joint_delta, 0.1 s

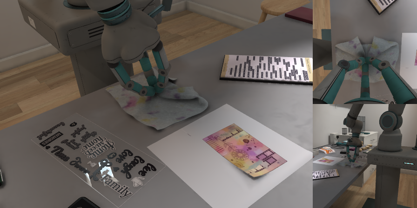R joints 102 -17 45 118 28 41 -5, -12 -287 32, 32 0 -95, -47 -87 -16, 0, tips 0 -9 179, 8 5 181, -9 7 180. Camera -327 -810 404, 43 70 -57, 82 -57 -9

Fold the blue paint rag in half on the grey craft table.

R572534513450549568394543t500532477i459476461m538477464
